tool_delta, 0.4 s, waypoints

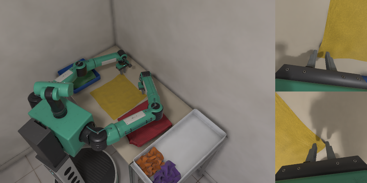R 58 1507 1163, -1 100 0, 98 1 18, 26. L -135 1508 1393, -1 100 -2, -77 -2 -64, 26. Base. Camera 1543, 0 79 61, 100 0 0

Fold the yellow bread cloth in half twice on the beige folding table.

R500501512501500445500 L500499508500500500500 B500500500
